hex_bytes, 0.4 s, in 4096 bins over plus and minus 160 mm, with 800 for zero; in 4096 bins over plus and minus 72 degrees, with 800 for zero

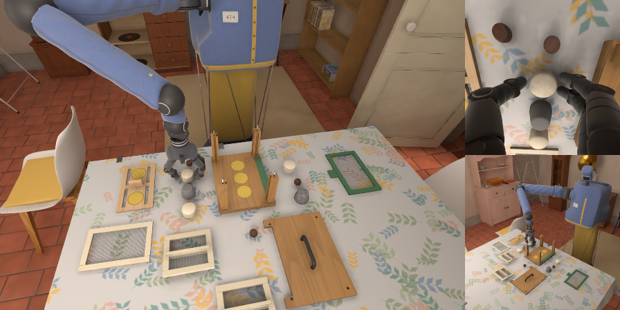R -183 758 603, -1 100 1, 99 0 17, 60, tips 0 -42 177, 15 41 178, -15 40 178. Base. Camera 785, 0 73 68, 100 0 0

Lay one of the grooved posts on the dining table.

82F8594997FA7FB6F3B1380085B8008007958008007A7800800800800
